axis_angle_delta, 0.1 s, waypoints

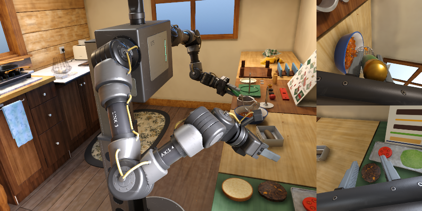R 563 -233 190, 72 40 -57, 49 -87 1, 50. L 427 463 122, 91 -33 -25, 16 -25 95, 29. Base. Camera 493 -923 632, -35 85 -39, 93 35 -7

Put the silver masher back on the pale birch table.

right position: 0.1 0.1 -0.1
left position: 0.0 -0.1 -1.5; rotation: -0.98 -0.05 0.18 0.1; gripper: 0.0
base: 0.0 0.0 0.0
